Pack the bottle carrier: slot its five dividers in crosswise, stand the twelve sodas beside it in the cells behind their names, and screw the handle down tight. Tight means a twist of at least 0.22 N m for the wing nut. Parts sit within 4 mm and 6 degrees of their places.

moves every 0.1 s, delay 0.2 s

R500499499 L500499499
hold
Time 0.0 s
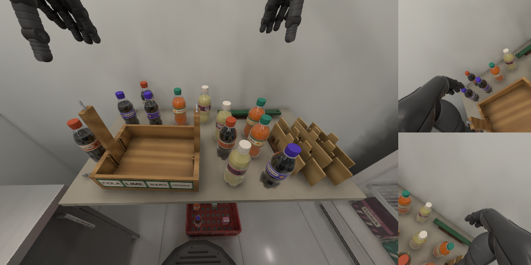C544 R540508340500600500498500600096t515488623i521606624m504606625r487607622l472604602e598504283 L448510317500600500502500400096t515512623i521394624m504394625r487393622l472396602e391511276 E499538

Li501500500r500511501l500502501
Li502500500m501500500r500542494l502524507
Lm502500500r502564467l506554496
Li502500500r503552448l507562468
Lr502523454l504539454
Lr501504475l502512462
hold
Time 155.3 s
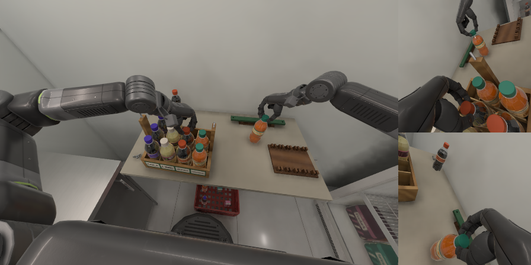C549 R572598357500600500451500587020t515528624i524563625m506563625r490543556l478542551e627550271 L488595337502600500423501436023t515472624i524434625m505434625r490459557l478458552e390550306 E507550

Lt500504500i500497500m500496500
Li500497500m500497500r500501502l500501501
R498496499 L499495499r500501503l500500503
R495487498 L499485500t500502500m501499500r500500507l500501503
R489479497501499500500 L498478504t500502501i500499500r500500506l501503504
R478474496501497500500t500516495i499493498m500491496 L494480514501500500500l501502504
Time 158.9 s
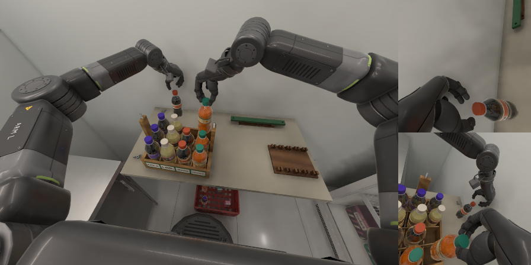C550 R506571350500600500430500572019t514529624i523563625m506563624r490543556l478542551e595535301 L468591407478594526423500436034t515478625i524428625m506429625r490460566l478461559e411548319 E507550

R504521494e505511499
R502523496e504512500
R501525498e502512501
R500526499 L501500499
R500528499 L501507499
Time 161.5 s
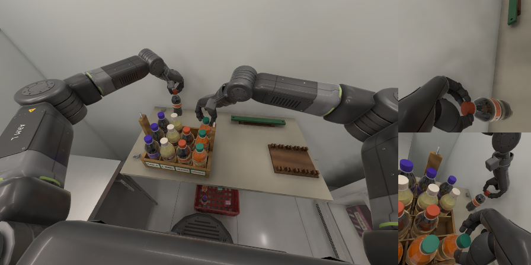C550 R507594349499600497430501571035t515522624i524571625m506572625r490540566l479539559e597546301 L468598407478594526423500436020t515471624i524436625m506436625r490459557l478459552e410550319 E507550

R514475510500507500500e505487496 L518469475
R526483518500510500500e508489494 L526468463
R538494525501513500500 L528468455r500498499
R547505529501515500500 L528471452
R550513527500515500500 L528474451
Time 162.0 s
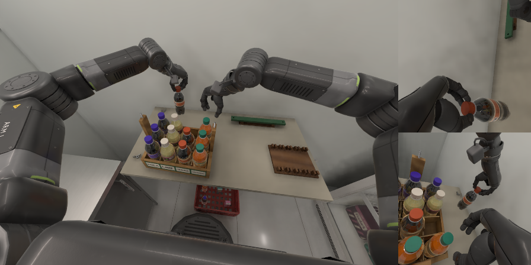C550 R512585353499600497436501577043t515518624i524576625m506576625r490540566l479539559e599541299 L474588398478594527423500436020t515471624i524436625m506436625r490458556l478458551e408545317 E507550

R551521526500516499500 L527476450
R549527524501516499500 L525477448
R547530521501516499500e512512491 L520480448e502483498
R547532518501516500500e512512491 L513483448
R546530516501516500500 L506487453
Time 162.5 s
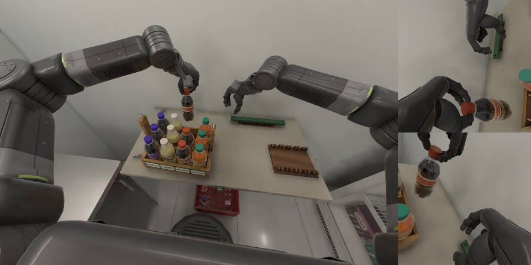C550 R538595368499600498461501592043t515518624i524576625m506576625r490540566l479539559e607546294 L488574371478594527423501436020t515471624i524436625m506436625r490457555l478458551e406539316 E507550

R547530516501516499500 L502490461
R547530517500516499500 L500494473
R547530518500516499500 L499497487
R545531518501516499500
R543529518501516499500e497512502
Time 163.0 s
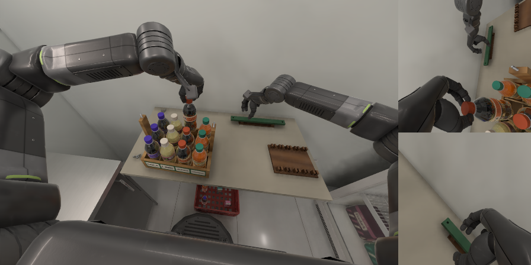C549 R562611378499600499488501599043t515518624i524576625m506576625r490540566l479539559e612553290 L491570353478594527423500436020t515471624i524436625m506436625r490457555l478458551e404533314 E507550

R539525516501514499500e495510504 L500498499
R532518512501511499500e495508504
R521510507501507499500
R510504503
hold
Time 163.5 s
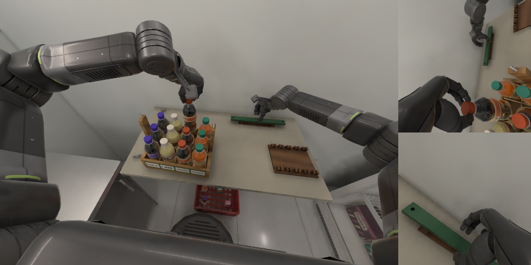C550 R582624386500600500512500599043t515518624i524576625m506576625r490540566l479539559e611558290 L491570352478594526423500436020t515471624i524436625m506436625r490457555l478458551e404533314 E507550

R499498499500500500500
hold
hold
hold
hold
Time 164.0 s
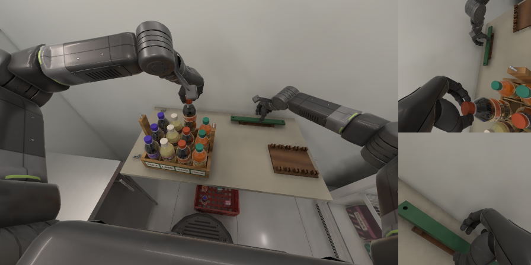C549 R583624387500600500513500599043t515518624i524576625m506576625r490540566l479539559e610559291 L491570352478594526423500436020t515471624i524436625m506436625r490457555l478458551e404533314 E507550

R499499499
L499498498
R499499499
hold
R499498499 L499498499
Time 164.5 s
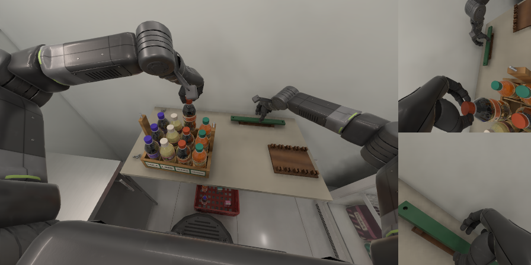C549 R583624387500600500513500599043t515518624i524576625m506576625r490540566l479539559e610559291 L491570352478594526423500436020t515471624i524436625m506436625r490457555l478458551e404533314 E507550

hold
hold
hold
hold
hold
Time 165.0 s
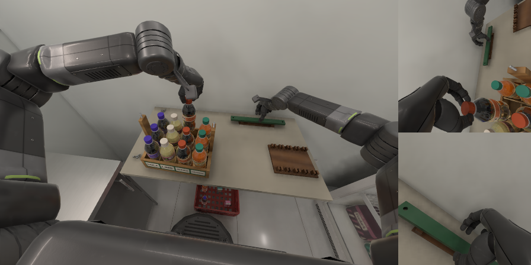C549 R583624387500600500513500599043t515518624i524576625m506576625r490540566l479539559e610559291 L491570352478594526423500436020t515471624i524436625m506436625r490457555l478458551e404533314 E507550

hold
hold
L500505499499500499500
L500512499497500498500
L499519499
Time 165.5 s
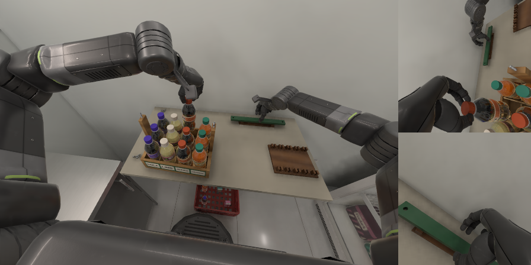C549 R583624387500600500513500599043t515518624i524576625m506576625r490540566l479539559e610559291 L491570352478594526423500436020t515471624i524436625m506436625r490457555l478458551e404533314 E507550

L498522500
R499499499 L499526499
L500527498
L500528498e498513501
R500501499 L500529499e499512501
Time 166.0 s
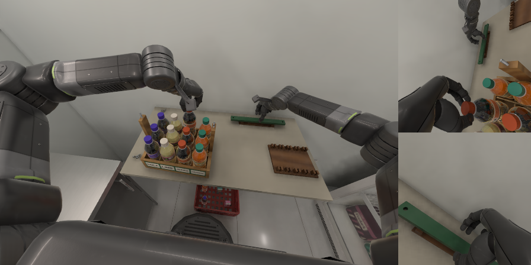C549 R583624387500600500513500599043t515518624i524576625m506576625r490540566l479539559e610559291 L491582352480595524423499436020t515471624i524436625m506436625r490457555l478458551e403539314 E507550

R499511499 L499525498
R499521500t500504500i500497500m500498500 L498518498t501485496i498508498m500507498
R499518500t500506500i500495500m500496500 L498511499t500495499i499503499m500502499
R499509500t500506500 L499505499t500501500i500499500m500499500
Rt500505500i500495500m500496500 Lt500501500m500499500
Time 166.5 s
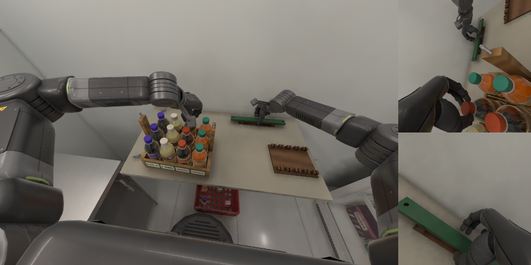C549 R583630387500600500513500599040t515519624i524575625m506575625r490540566l479539559e609561292 L490594352480595524423499436020t515471624i524435625m506436625r490457555l478458551e402545315 E507550

Rt500504500i500495500m500496500 Lt500501500i500498500m500498500
Rt500504500m500496500 L500500499t500502500i500497500m500498500
Rt500504500i500495500m500496501 Lt501506500i500494500m500494500r500501501l500501501
Rt500499500i500501500m500496501 Lr500501502
Rt500502500i500499500m500501500 Li500497500r500502506l501502505
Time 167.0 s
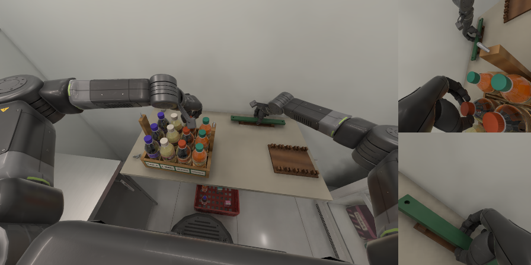C549 R583631387500600500513500599028t515526625i524568625m506569625r490540566l479539559e609563292 L490595352480595524423500436026t514474625i524432625m506433625r490457555l478458551e402546315 E507550

Rt501510498i499496499m500498498r500500499l500501499 Lt500496500i500503500m500503500r500502510l501502508
Rt502518495i499492498m500494497r500500497l501501498 L498498499502500500500t500494499i500501500m500502499r500502508
Rt502521493i499490497m500491496l501500497 L498498499503500501500t500489498i499504500m500504499r500501503l500500502
Rt502519494i499489497r500500497l501501497 L498499499t500495500i500504500m500504500r500500501l500500501
Rt501519494i499488497m499490497r500500497 Li500505500
